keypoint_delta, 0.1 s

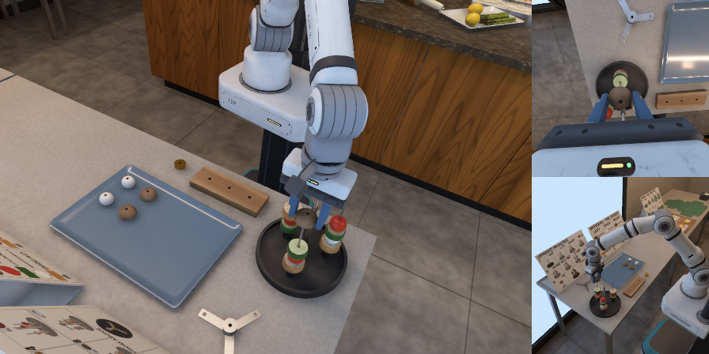R 125 500 421, 0 100 0, -88 0 48, 42. Base. Camera 708, 7 70 71, 99 -10 0

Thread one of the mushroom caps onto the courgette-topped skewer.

R500507501496500502504501498 B500500500
